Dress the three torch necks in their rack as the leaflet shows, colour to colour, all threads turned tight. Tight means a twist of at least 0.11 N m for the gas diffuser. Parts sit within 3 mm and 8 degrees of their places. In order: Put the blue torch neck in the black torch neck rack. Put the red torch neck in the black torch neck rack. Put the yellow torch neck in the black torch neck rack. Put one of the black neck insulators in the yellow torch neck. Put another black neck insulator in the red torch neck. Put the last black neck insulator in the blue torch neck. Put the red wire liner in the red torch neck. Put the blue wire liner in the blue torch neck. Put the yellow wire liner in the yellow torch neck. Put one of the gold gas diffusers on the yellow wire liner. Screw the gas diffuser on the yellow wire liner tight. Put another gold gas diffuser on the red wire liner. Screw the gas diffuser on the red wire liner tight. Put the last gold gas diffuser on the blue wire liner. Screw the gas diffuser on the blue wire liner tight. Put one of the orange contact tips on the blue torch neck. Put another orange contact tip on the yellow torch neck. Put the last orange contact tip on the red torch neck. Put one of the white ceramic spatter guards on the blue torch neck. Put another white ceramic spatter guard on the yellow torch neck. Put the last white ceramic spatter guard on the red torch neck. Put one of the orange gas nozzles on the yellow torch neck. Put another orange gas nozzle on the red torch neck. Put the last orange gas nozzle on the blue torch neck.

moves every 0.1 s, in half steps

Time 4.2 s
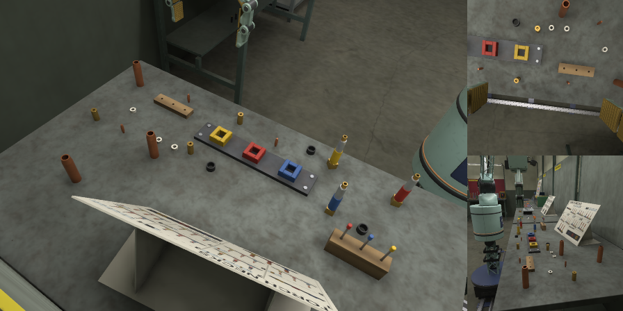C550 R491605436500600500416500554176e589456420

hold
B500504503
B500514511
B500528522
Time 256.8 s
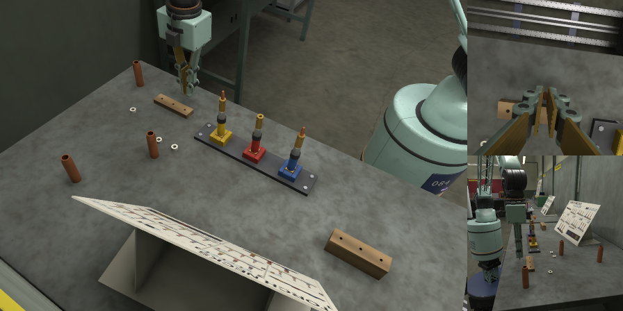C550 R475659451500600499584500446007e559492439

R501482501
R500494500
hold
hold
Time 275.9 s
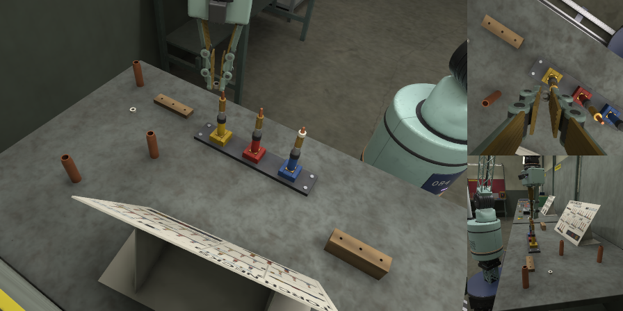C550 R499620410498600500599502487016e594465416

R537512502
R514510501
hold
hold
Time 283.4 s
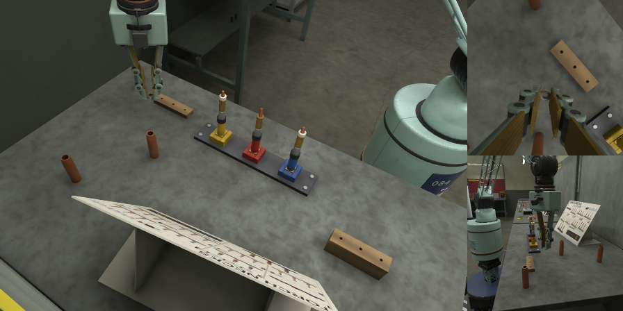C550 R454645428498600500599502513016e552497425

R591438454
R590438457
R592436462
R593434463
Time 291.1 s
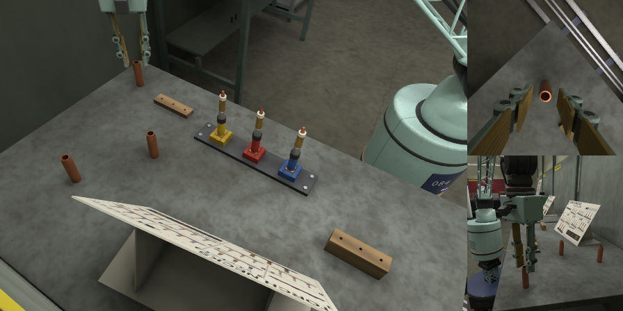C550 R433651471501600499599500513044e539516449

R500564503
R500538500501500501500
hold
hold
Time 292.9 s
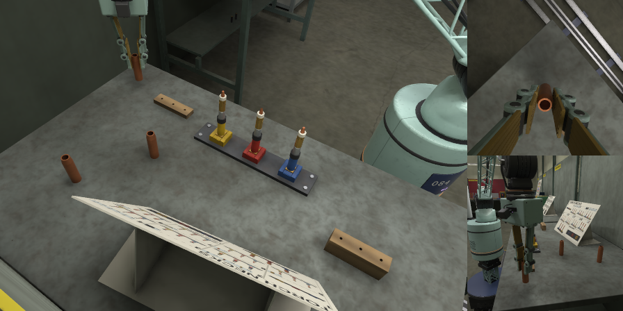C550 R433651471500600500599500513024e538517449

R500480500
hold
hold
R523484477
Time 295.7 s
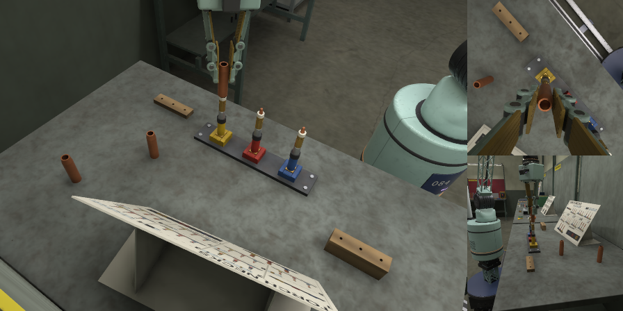C550 R501614410500600500599500513024e599463417

hold
R500502500
R501506501
R501514501
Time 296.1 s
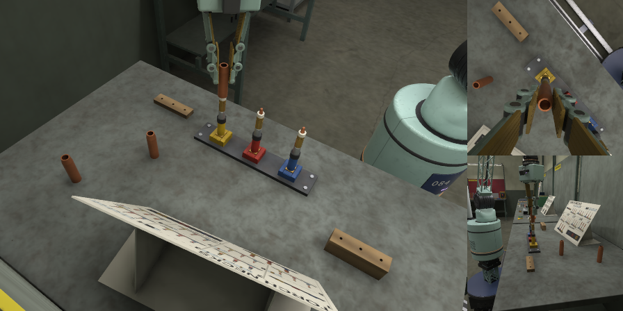C550 R501615410500600500599500513024e599463417

R500522500
R497540500
R497558500
R499564501
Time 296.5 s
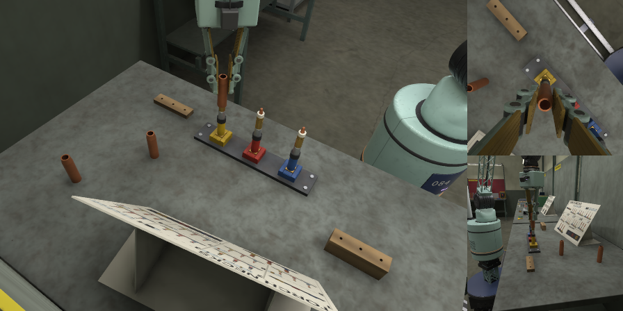C550 R501625410501600500599499513024e594466416

R501558499
R503542500
R503530500
R501524501
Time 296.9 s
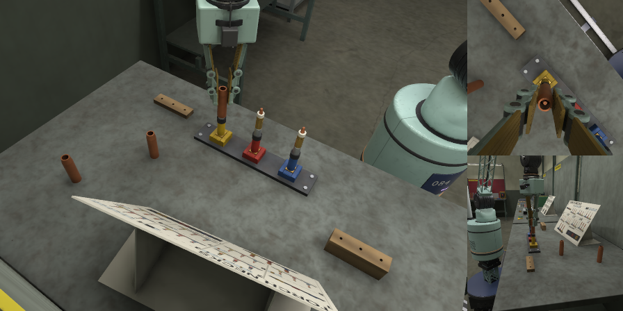C550 R501632410500600500599500513024e589468416

R500526503
R499522501
hold
R500514500
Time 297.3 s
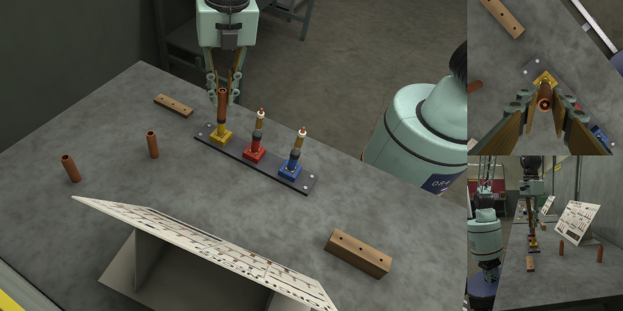C550 R501633410500600500599500513024e588469416

hold
hold
R500502500
R500492500
R500488500
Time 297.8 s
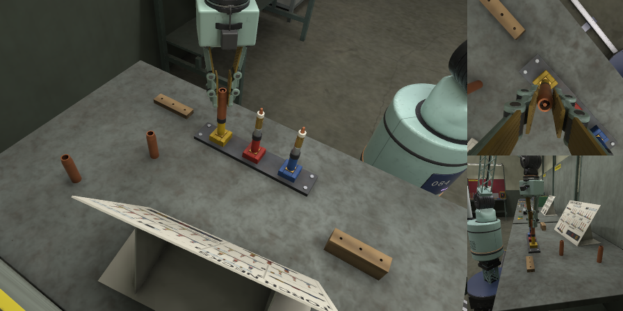C550 R501633410500600500599500513024e588469416

hold
hold
hold
hold
R501504499
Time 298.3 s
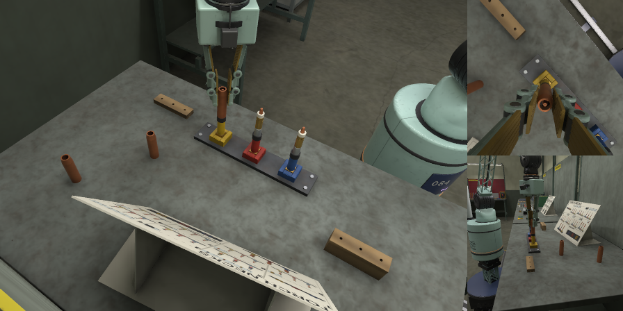C550 R501632411500600500599500513024e589469416

R501510499500500500515
R500510497
hold
hold
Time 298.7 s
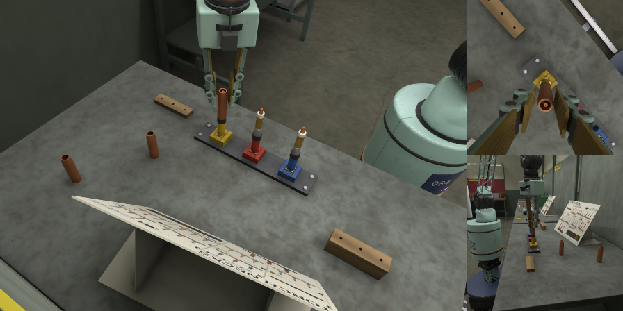C550 R501634410500600500599500513039e588469416

hold
hold
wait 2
R500464500
R500430500
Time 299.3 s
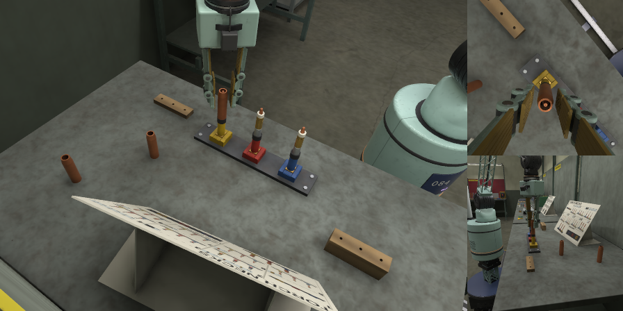C550 R501632410500600500599500513039e589468416

R492402497
R474412491500500500504
R438448478
R407494468
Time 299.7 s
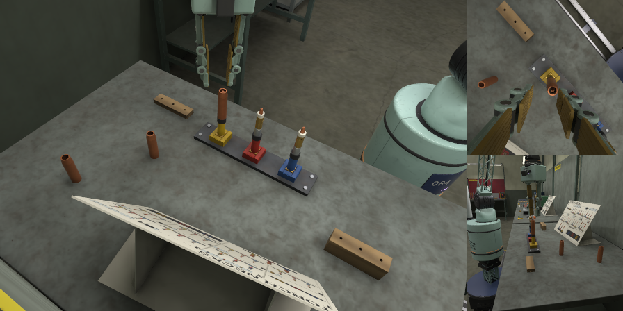C550 R496614408499600500599501513043e595465416

R390538461
R398554460
R406566463
R409576466
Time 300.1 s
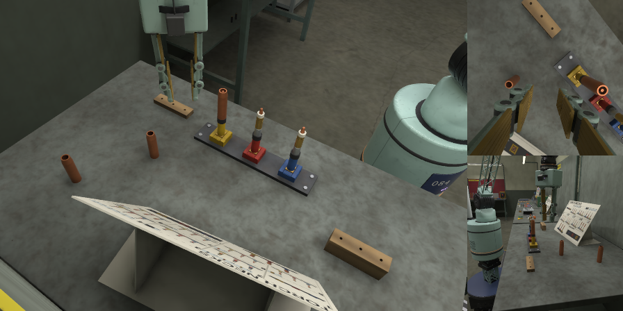C550 R475624400502600501599498513043e574478411

R411578472498500504504
R414576475
R432572480
R455562486500500506497
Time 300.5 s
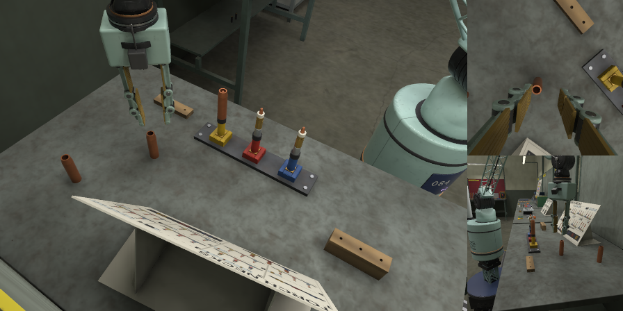C550 R459639395503600501599497513047e557493407

R478540493
R492520497
R500506500
R500502500498500504500
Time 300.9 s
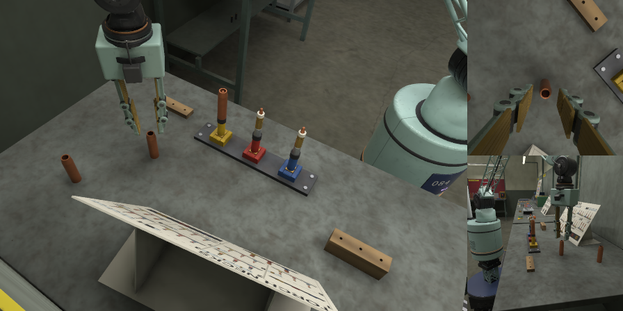C550 R456644394501600501599499513044e554496406

hold
hold
hold
R500500500
hold
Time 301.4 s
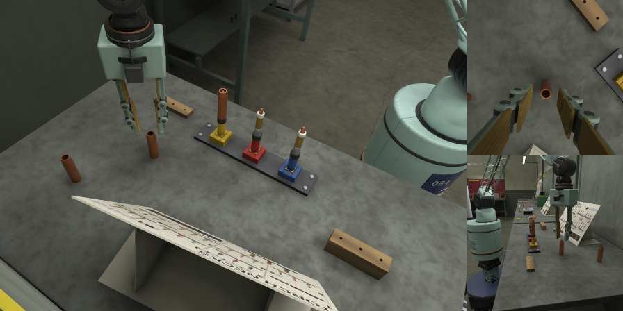C550 R456644394500600500599500513044e554495407

hold
R503530497
R506560498
R504574496
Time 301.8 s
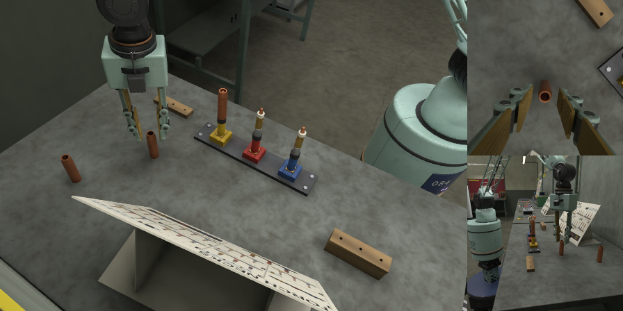C550 R456652394500600500599500513044e552497406

R503558497
R501530499
R500510500
hold
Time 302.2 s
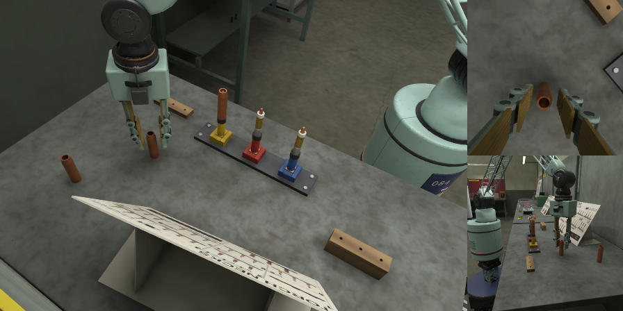C550 R457658394500600500599500513044e549501406

R500500500500500500460
R500500500500500500460
R500500500500500500460
R500500500500500500469
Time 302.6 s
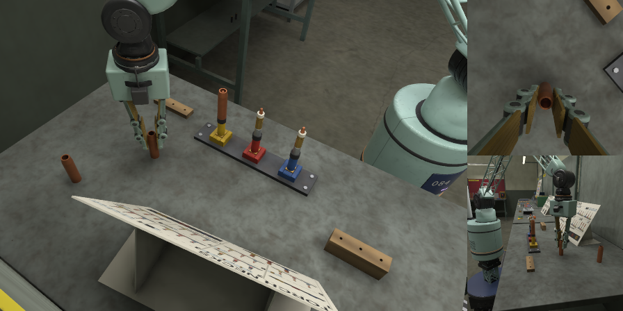C550 R457658394500600500599500513024e549501406

hold
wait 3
R500490500
R500478500
R500468500
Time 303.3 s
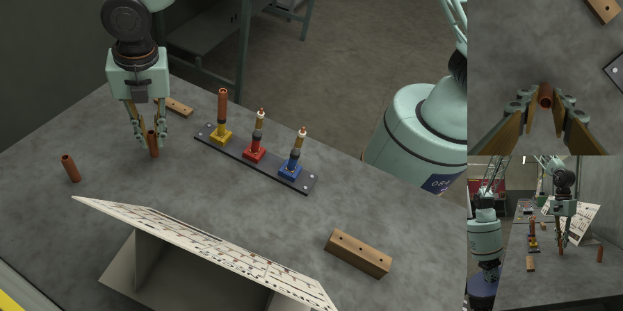C550 R457656394500600500599500513024e550500406

R500468500
R499468499
R499470499
R500480500
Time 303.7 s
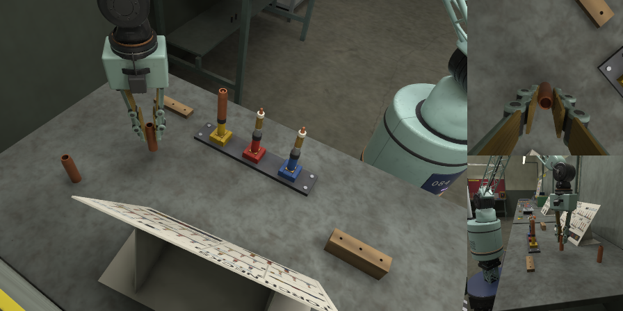C550 R457649394500600500599500513024e553497406

hold
R500500500
hold
R504496499
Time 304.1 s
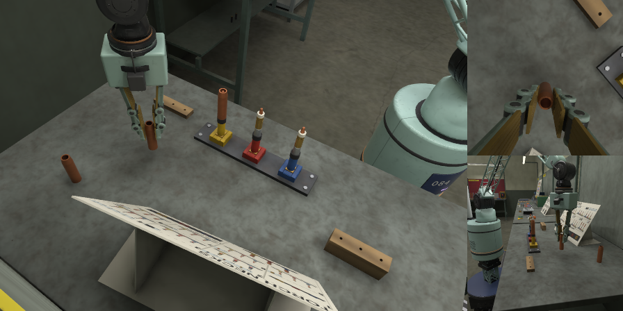C550 R457649394500600500599500513024e553497406

R526482499
R551462500
R574446502
R583444504
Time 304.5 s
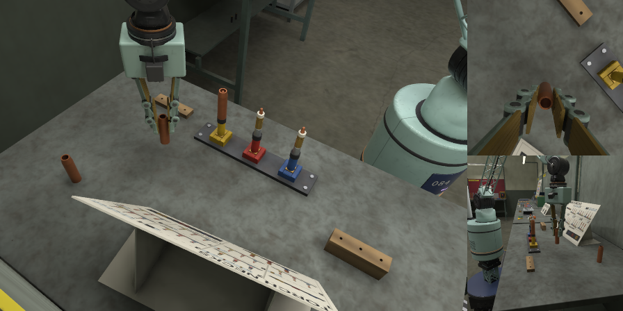C550 R468641394498600500599502513024e562489407

R589442504
R590438505
R592436507
R590438505
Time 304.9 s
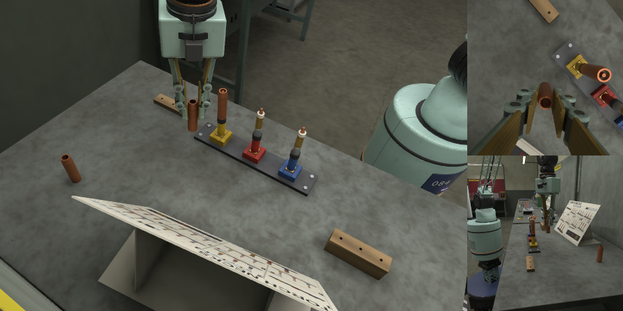C550 R486629395497600500599503513024e579475408

R592438501
R591438497
R590436495
R588436497
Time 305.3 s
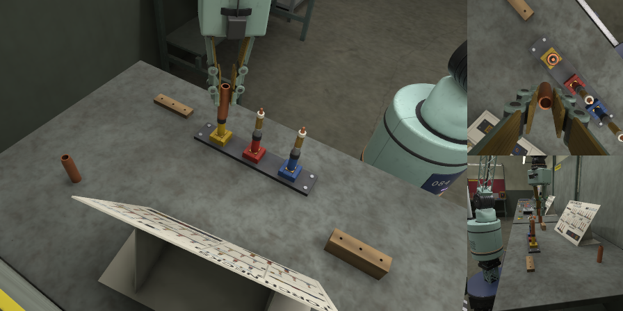C550 R502618394498600500599502513024e599464410

R588438500
R585448502
R578474503
R565502501
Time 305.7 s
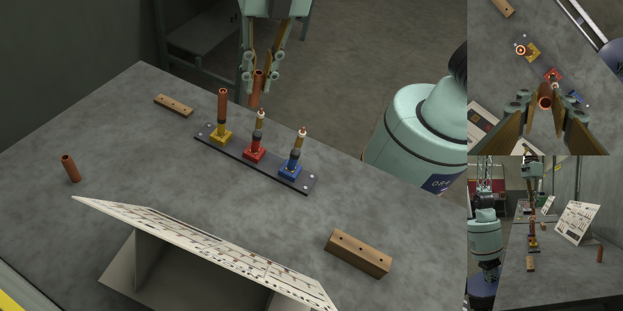C550 R521608394498600500599502513024e617456412

R538522498
R516528500
R501522501
R501514501
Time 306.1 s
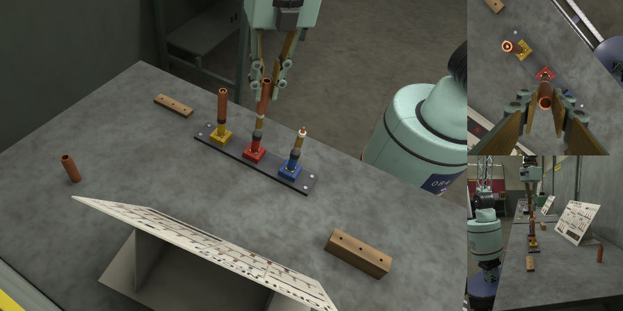C550 R525613394500600500599500513024e617456411

hold
hold
hold
R500504503
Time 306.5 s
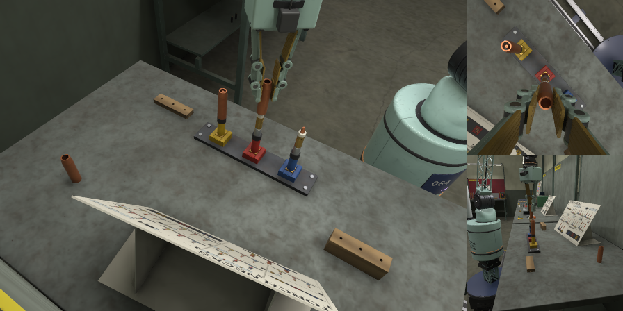C550 R525614394500600500599500513024e617456411

R500510506
R498518507
R498524504
R500542500
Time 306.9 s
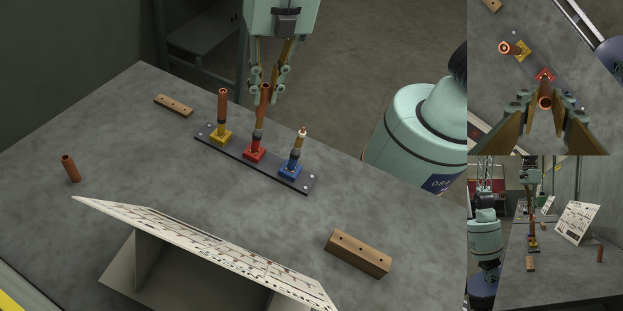C550 R525618395500600500599500513024e614457411

R501556499
R499562499
R499558501
R499546501
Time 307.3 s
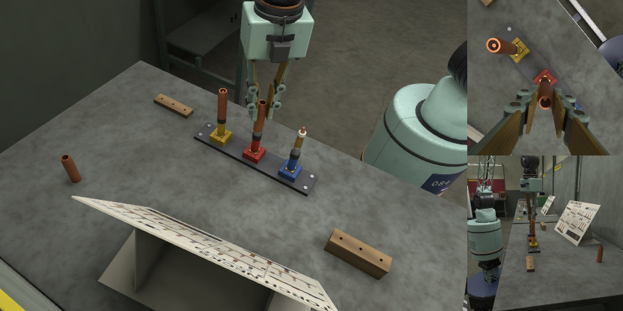C550 R525630395501600500599499513024e606461410

R501530501
R501524501
R501526501
R501522501
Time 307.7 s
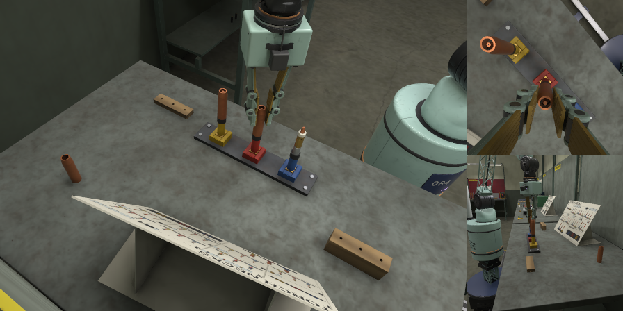C550 R525634395500600500599500513024e603462409

hold
hold
R500502500
R499494501
R499492501
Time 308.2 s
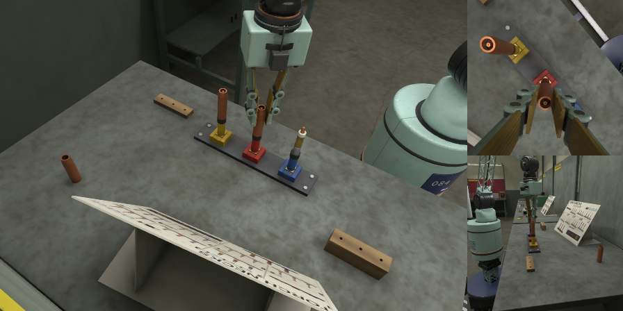C550 R525634395500600500599500513024e603462409

hold
R500494500
hold
hold
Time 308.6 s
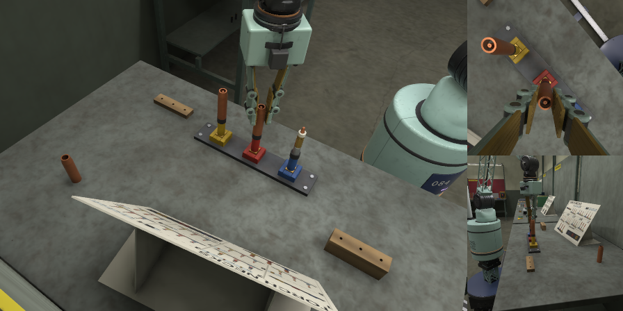C550 R525633395500600500599500513024e603462409

R501502499
R500508497500500500515
hold
hold
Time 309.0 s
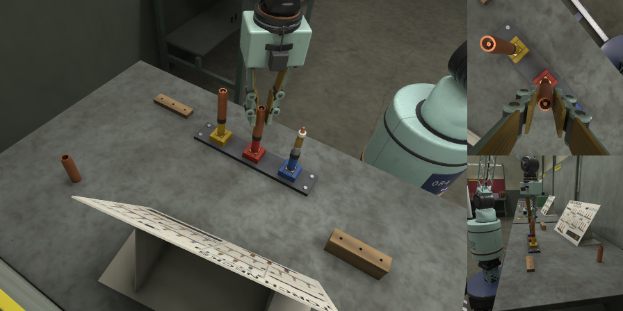C550 R525634395500600500599500513032e603462409

hold
hold
hold
R501468499
R501432499
